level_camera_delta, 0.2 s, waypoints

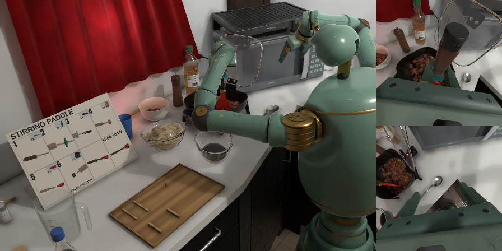R 405 607 1544, -21 87 45, 91 1 41, 98. L 98 612 1518, 2 58 82, 100 0 -2, 26. Base. Camera 1801, -4 51 86, 100 8 0

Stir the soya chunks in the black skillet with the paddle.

R499500501500500500500 L517500514500466499474 B500500499
